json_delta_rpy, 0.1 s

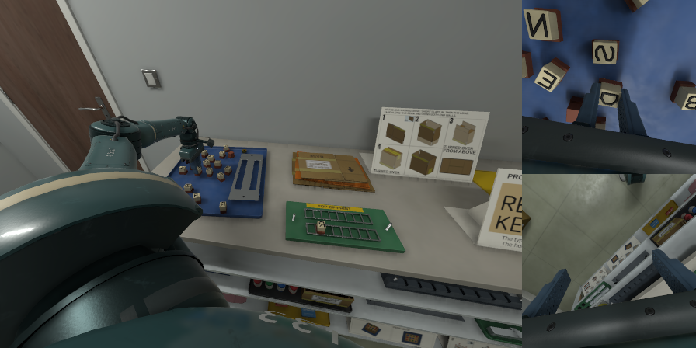R 306 -329 1148, 0 0 -100, 0 100 0, 110. L 350 710 902, 0 0 -100, -86 -52 0, 24. Base. Head 44 38. Camera 92 60 1371, 57 55 -61, 70 -72 0

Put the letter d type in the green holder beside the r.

{"left": {"position": {"x": 2.1, "y": -8.2, "z": 17.5}, "grip": 0.10}}
